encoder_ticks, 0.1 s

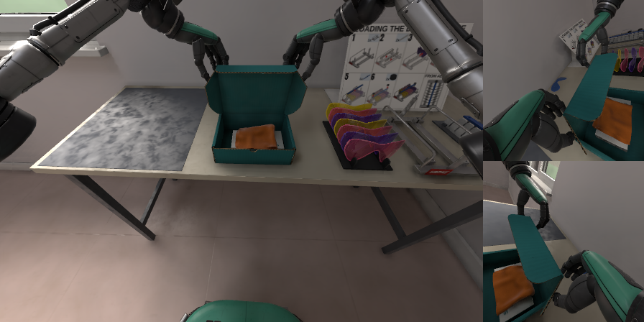R joints 96 27 -50 60 85 -78 -10, 689 -110 202, -7 23 -97, 75 65 10, 37, tips 14 20 124, 21 72 125, 4 73 125, -13 73 122, -28 75 109. L joints 106 32 -72 61 102 -68 -9, 685 106 200, -8 -24 -97, -76 64 -10, 37, tips 15 -20 124, 21 -73 125, 4 -73 125, -12 -74 121, -28 -76 109. Torso joints 157. Base. Head 3 34. Camera 192 5 392, 67 5 -74, 6 -100 -1
3139,2353,1478,2731,3016,1165,1936,37,14,20,124,21,72,125,4,73,125,-13,73,122,-28,75,109,3252,2413,1231,2745,3212,1274,1947,37,15,-20,124,21,-73,125,4,-73,125,-12,-74,121,-28,-76,109,157,0,0,2048,2086,2435

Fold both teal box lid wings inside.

3135,2352,1477,2742,3013,1169,1947,37,15,20,124,21,73,125,4,72,125,-13,74,122,-28,75,109,3252,2411,1231,2754,3208,1278,1958,38,15,-20,124,21,-73,125,4,-73,125,-12,-73,121,-28,-76,109,157,0,0,2048,2087,2435
